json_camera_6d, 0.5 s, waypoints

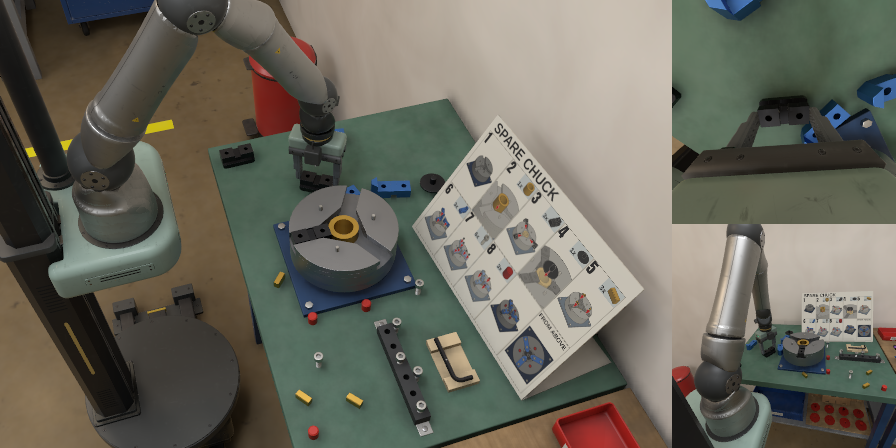R -39 -104 1502, -2 63 78, 97 21 -15, 72. Base. Camera 1140, 1 -63 -78
{"arm": {"position": [-0.039, -0.104, 1.502], "rotation": [0.255, -0.749, 0.612, 0.967, 0.209, -0.147], "gripper": 0.072}, "base": [0.000, 0.000, 0.000]}

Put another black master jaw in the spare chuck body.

{"arm": {"position": [-0.017, -0.150, 1.432], "rotation": [0.566, -0.632, 0.529, 0.824, 0.432, -0.366], "gripper": 0.062}, "base": [0.000, 0.000, 0.000]}
